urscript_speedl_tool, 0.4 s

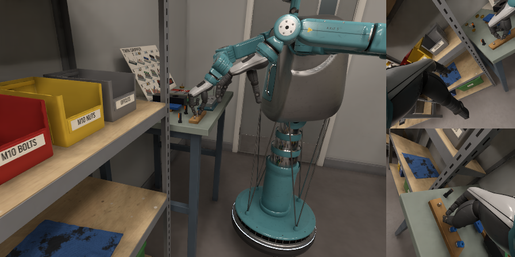R 27 327 999, 0 100 0, -98 0 -22, 0, tips 15 37 124, 16 55 125, 7 44 66. L 144 187 713, 0 100 0, 100 0 -8, 96, tips 15 12 123, 21 -106 124, 4 -106 125. Base. Camera 1210, 1 37 93, 100 -3 0

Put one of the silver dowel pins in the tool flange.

speedl(in_tool([0.001, -0.001, -0.018, 0.00, 0.00, 0.00]), a=5) # right
rq_move(254) # right
set_thumb([0.000, 0.000, 0.000]) # right
set_index([0.000, 0.000, 0.000]) # right
set_middle([0.000, 0.000, 0.000]) # right
speedl(in_tool([0.000, 0.000, 0.000, 0.00, 0.00, 0.00]), a=5) # left
rq_move(0) # left
set_thumb([0.000, 0.000, 0.000]) # left
set_index([0.000, 0.000, 0.000]) # left
set_middle([0.000, 0.000, 0.000]) # left
set_base([0.000, 0.000, 0.000])
